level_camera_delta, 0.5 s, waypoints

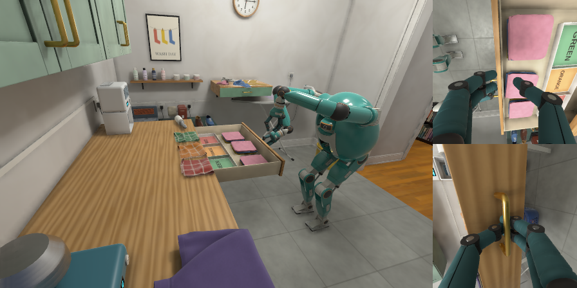R 356 641 1312, -86 46 -22, 44 89 12, 0, tips 0 -2 142, 12 0 145, -12 0 145. L 364 454 1146, -12 99 6, -98 -10 -19, 27, tips 0 23 145, 12 -21 147, -12 -21 147. Base. Camera 1433, 1 44 90, 100 -3 0

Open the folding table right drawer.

R503499501500500500528t500479504i500522501m500522502 L500500500500500500501t500500500i500500500m500500500 B500500500
